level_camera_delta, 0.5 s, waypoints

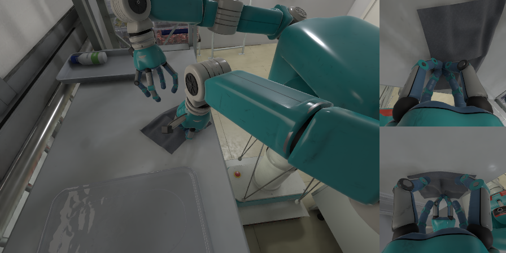R -92 327 410, 19 96 -22, 98 -20 -3, 64, tips 0 -39 123, 38 0 123, 0 38 123, -38 0 123. L -12 399 325, -20 95 23, -98 -20 1, 2, tips 0 7 120, 9 0 120, 0 -8 120, -5 0 120. Camera 1328, -1 77 64, 100 2 0

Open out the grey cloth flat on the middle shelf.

R499501500500501500501t500500500i500500500m500501500r500500500 L501492499500500499498t500492495i483500490m500517489r514500490
